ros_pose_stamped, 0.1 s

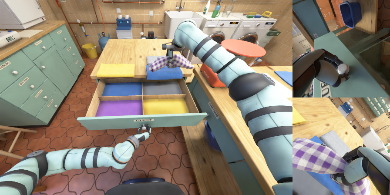R 749 -169 937, 0 0 -100, 100 0 0, 14, tips 12 26 104, 18 52 105, 4 54 105. L 457 -8 699, 91 0 -42, -1 100 0, 8, tips 13 -31 103, 18 -52 104, 4 -50 102. Base. Head -3 34. Camera 223 -5 1242, 64 -4 -77, -5 -100 1
right_pose: {position: {x: 0.7490, y: -0.1685, z: 0.9372}, orientation: {x: -0.707, y: -0.707, z: 0.000, w: 0.002}}
right_gripper: {position: 0.0141}
right_thumb: {thumb_x: 0.0121, thumb_y: 0.0264, thumb_z: 0.1036}
right_index: {index_x: 0.0182, index_y: 0.0525, index_z: 0.1046}
right_middle: {middle_x: 0.0036, middle_y: 0.0537, middle_z: 0.1048}
left_pose: {position: {x: 0.4565, y: -0.0079, z: 0.6987}, orientation: {x: -0.003, y: 0.842, z: 0.001, w: 0.539}}
left_gripper: {position: 0.0076}
left_thumb: {thumb_x: 0.0134, thumb_y: -0.0307, thumb_z: 0.1025}
left_index: {index_x: 0.0176, index_y: -0.0521, index_z: 0.1039}
left_middle: {middle_x: 0.0040, middle_y: -0.0497, middle_z: 0.1023}
base: {forward: 0.0000, left: 0.0000, turn_left: 0.000}
head: {pan: -0.052, tilt: 0.600}

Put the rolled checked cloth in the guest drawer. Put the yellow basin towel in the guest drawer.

right_pose: {position: {x: 0.7488, y: -0.1687, z: 0.9380}, orientation: {x: -0.707, y: -0.707, z: 0.000, w: 0.002}}
right_gripper: {position: 0.0005}
right_thumb: {thumb_x: 0.0137, thumb_y: 0.0387, thumb_z: 0.0996}
right_index: {index_x: 0.0176, index_y: 0.0444, index_z: 0.1019}
right_middle: {middle_x: 0.0037, middle_y: 0.0508, middle_z: 0.1036}
left_pose: {position: {x: 0.4537, y: -0.0085, z: 0.6992}, orientation: {x: -0.003, y: 0.844, z: 0.001, w: 0.537}}
left_gripper: {position: 0.0000}
left_thumb: {thumb_x: 0.0174, thumb_y: -0.0538, thumb_z: 0.0915}
left_index: {index_x: 0.0165, index_y: -0.0346, index_z: 0.0976}
left_middle: {middle_x: 0.0041, middle_y: -0.0450, middle_z: 0.1007}
base: {forward: -0.0002, left: -0.0001, turn_left: 0.000}
head: {pan: -0.052, tilt: 0.602}
